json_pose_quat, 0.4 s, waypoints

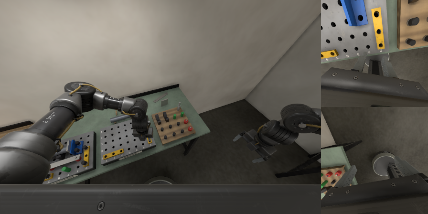R 309 -450 227, 0 0 -100, -91 -42 0, 110. L 402 100 140, -1 0 -100, -5 -100 0, 44. Base. Head 0 51. Camera 126 0 813, 63 0 -78, 0 -100 0
{"right": {"position": [0.309, -0.450, 0.227], "rotation": [0.000, 0.843, -0.539, 0.000], "gripper": 0.110}, "left": {"position": [0.402, 0.100, 0.140], "rotation": [0.002, 1.000, -0.026, -0.004], "gripper": 0.044}, "base": [0.000, 0.000, 0.000], "head": [0.001, 0.892]}

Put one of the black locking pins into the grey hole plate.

{"left": {"position": [0.433, 0.009, 0.138], "rotation": [0.001, 0.966, 0.257, -0.001]}}
